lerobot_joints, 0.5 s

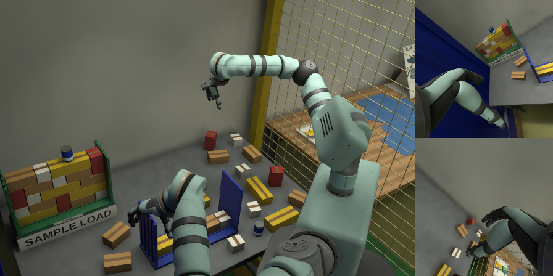R joints 112 74 -90 92 124 -122 118, 508 -338 406, -18 -6 -98, 73 -68 -9, 63, tips 12 1 105, 18 77 106, 3 78 106. L joints 71 93 -34 128 120 -103 88, 399 280 397, 0 0 -100, -100 0 0, 81, tips 13 10 103, 18 -89 104, 3 -90 105. Torso joints 329. Base. Camera 11 903 1188, 31 -75 -58, -91 -42 5
{"right_j1.pos": 112.2, "right_j2.pos": 74.0, "right_j3.pos": -89.6, "right_j4.pos": 92.4, "right_j5.pos": 124.3, "right_j6.pos": -122.0, "right_j7.pos": 118.2, "right_grip.pos": 78, "right_thumb_x.pos": 12.4, "right_thumb_y.pos": 1.4, "right_thumb_z.pos": 104.9, "right_index_x.pos": 18.1, "right_index_y.pos": 76.6, "right_index_z.pos": 105.6, "right_middle_x.pos": 3.3, "right_middle_y.pos": 77.6, "right_middle_z.pos": 105.6, "left_j1.pos": 71.1, "left_j2.pos": 93.0, "left_j3.pos": -34.4, "left_j4.pos": 127.9, "left_j5.pos": 119.6, "left_j6.pos": -103.0, "left_j7.pos": 88.5, "left_grip.pos": 100, "left_thumb_x.pos": 12.7, "left_thumb_y.pos": 10.3, "left_thumb_z.pos": 103.3, "left_index_x.pos": 17.8, "left_index_y.pos": -89.0, "left_index_z.pos": 104.3, "left_middle_x.pos": 3.5, "left_middle_y.pos": -89.5, "left_middle_z.pos": 105.2, "t1.pos": 328.9, "forward.pos": 0.0, "left.pos": 0.0, "turn_left.pos": 0.0}

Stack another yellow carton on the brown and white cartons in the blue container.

{"right_j1.pos": 116.5, "right_j2.pos": 76.3, "right_j3.pos": -92.3, "right_j4.pos": 95.5, "right_j5.pos": 124.9, "right_j6.pos": -121.1, "right_j7.pos": 119.1, "right_grip.pos": 79, "right_thumb_x.pos": 12.3, "right_thumb_y.pos": 1.6, "right_thumb_z.pos": 104.9, "right_index_x.pos": 18.1, "right_index_y.pos": 76.0, "right_index_z.pos": 105.5, "right_middle_x.pos": 3.3, "right_middle_y.pos": 76.9, "right_middle_z.pos": 105.6, "left_j1.pos": 75.3, "left_j2.pos": 97.0, "left_j3.pos": -37.1, "left_j4.pos": 129.8, "left_j5.pos": 120.6, "left_j6.pos": -99.9, "left_j7.pos": 87.6, "left_grip.pos": 100, "left_thumb_x.pos": 12.7, "left_thumb_y.pos": 10.3, "left_thumb_z.pos": 103.3, "left_index_x.pos": 17.8, "left_index_y.pos": -89.0, "left_index_z.pos": 104.3, "left_middle_x.pos": 3.5, "left_middle_y.pos": -89.5, "left_middle_z.pos": 105.2, "t1.pos": 280.8, "forward.pos": 0.0, "left.pos": 0.0, "turn_left.pos": 0.0}
